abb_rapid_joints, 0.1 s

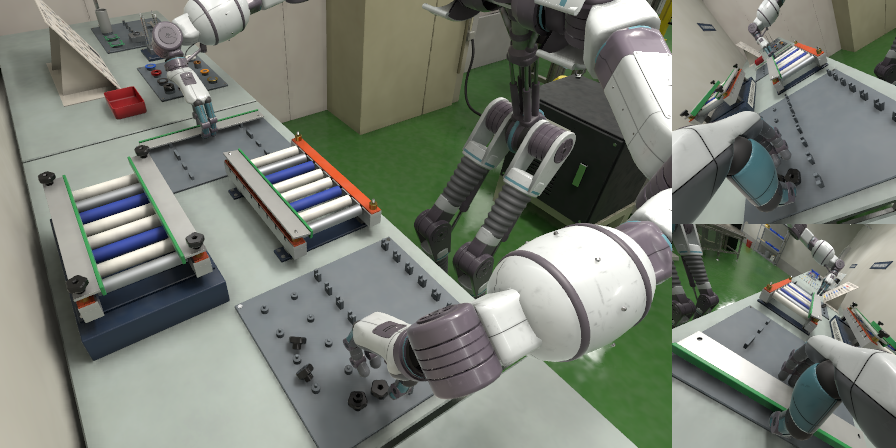R joints 93 62 -84 69 125 -76 -93, 707 -485 28, 0 2 -100, 0 100 2, 53, tips 21 21 153, 33 94 155, 9 95 154. L joints 88 58 -68 65 114 -78 -82, 758 473 57, 0 1 -100, -13 99 1, 36, tips 21 -30 153, 34 -86 154, 9 -86 155. Torso joints 483. Base. Camera 1034 774 723, -40 -64 -66, -85 53 0
T_ROB_R: MoveAbsJ [93.4,62.5,-83.5,69.2,124.5,-75.9,-92.9], vmax, fine, tool0;
T_ROB_R: g_MoveTo 52.9;
T_ROB_R: Set_thumb [21.3,21.2,153.0];
T_ROB_R: Set_index [33.5,94.4,154.7];
T_ROB_R: Set_middle [9.0,94.6,154.2];
T_ROB_L: MoveAbsJ [88.1,57.6,-68.4,65.3,114.4,-78.3,-82.5], vmax, fine, tool0;
T_ROB_L: g_MoveTo 36.4;
T_ROB_L: Set_thumb [21.3,-29.5,152.8];
T_ROB_L: Set_index [33.9,-86.2,154.3];
T_ROB_L: Set_middle [9.2,-86.5,154.6];
Set_torso [482.7];
Set_base [0.0,0.0,0.0];

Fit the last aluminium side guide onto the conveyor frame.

T_ROB_R: MoveAbsJ [93.1,62.4,-83.5,69.1,124.5,-75.8,-93.1], vmax, fine, tool0;
T_ROB_R: g_MoveTo 53.2;
T_ROB_R: Set_thumb [21.3,20.7,153.0];
T_ROB_R: Set_index [33.5,94.5,154.7];
T_ROB_R: Set_middle [8.9,94.0,154.1];
T_ROB_L: MoveAbsJ [88.0,57.5,-68.4,65.2,114.4,-78.3,-82.5], vmax, fine, tool0;
T_ROB_L: Set_thumb [21.4,-29.3,152.9];
T_ROB_L: Set_index [33.9,-85.6,154.3];
T_ROB_L: Set_middle [9.2,-86.6,154.6];
Set_base [-0.2,0.0,0.0];
